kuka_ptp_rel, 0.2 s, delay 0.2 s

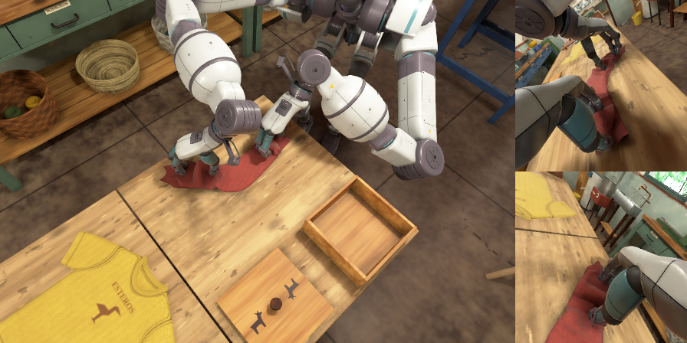R joints 149 29 -103 87 -108 106 -61, 895 -174 24, 1 -2 -100, 39 -92 2, 65, tips 21 14 154, 30 99 155, 6 100 155. L joints 110 26 -53 123 46 -108 60, 704 -27 23, 2 0 -100, -98 21 -2, 59, tips 21 -18 154, 30 -98 155, 6 -98 154. Torso joints 155. Camera 1263 168 855, -46 -19 -87, -45 89 4

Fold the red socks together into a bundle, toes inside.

R: PTP_REL {A1 0.02, A2 0.22, A3 0.01, A4 -0.04, A5 -0.14, A6 -0.33, A7 -0.58}
R: GRIP(103.1)
R: SET_thumb({thumb_x 0.7, thumb_y -6.9, thumb_z -0.4})
R: SET_index({index_x 0.0, index_y 6.0, index_z -0.3})
R: SET_middle({middle_x 0.0, middle_y 7.7, middle_z -0.4})
L: GRIP(60.6)
